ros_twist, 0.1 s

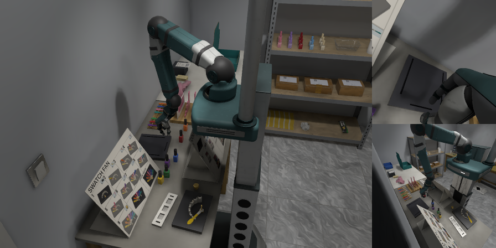R 355 -128 151, -23 5 -97, 91 -35 -23, 10, tips 15 29 125, 16 65 126, 7 43 74. Base. Camera -74 1110 1193, 20 -77 -60, -97 -23 -3

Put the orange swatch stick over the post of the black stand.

twist: {linear: {x: 0.103, y: -0.259, z: 0.017}, angular: {x: 0.03, y: -0.23, z: -0.72}}
gripper: {position: 0.010}
thumb: {thumb_x: 0.000, thumb_y: 0.000, thumb_z: 0.000}
index: {index_x: 0.000, index_y: 0.000, index_z: 0.000}
middle: {middle_x: 0.000, middle_y: 0.000, middle_z: 0.000}
cmd_vel: {linear: {x: 0.000, y: 0.000}, angular: {z: 0.00}}
